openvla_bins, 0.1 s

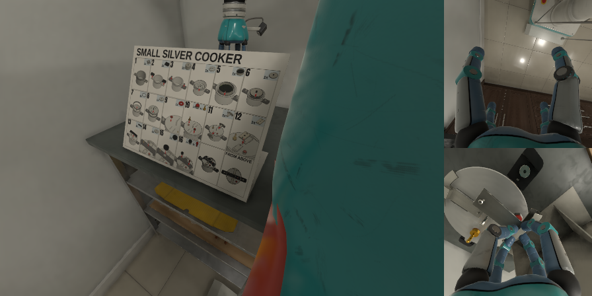R 31 -240 467, 0 79 62, -47 54 -70, 7, tips 0 -9 122, 16 0 123, 0 11 123, -16 0 122. L -344 255 -95, 0 79 61, 87 -31 40, 126, tips 0 73 123, 73 0 123, 0 -73 123, -73 0 123. Base. Head -60 38. Camera 295, 0 -79 -62

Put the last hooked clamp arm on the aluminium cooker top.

124 129 128 128 127 127 0 128 128 128 128 128 128 128 128 128 128 128 128 128 128 128 128 128 128 255 128 128 128 128 128 128 128 128 128 128 128 128 128 128 128 128 128
